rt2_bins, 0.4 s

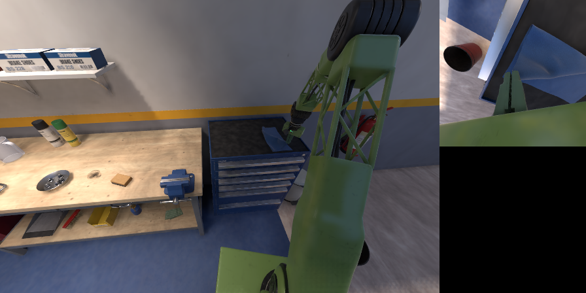R 808 -135 1023, 1 -1 -100, 54 84 0, 1. Base. Head 8 42. Camera 23 206 1652, 74 10 -67, 14 -99 0

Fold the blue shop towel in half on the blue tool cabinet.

0 123 156 168 128 128 145 255 128 128 128 128 128
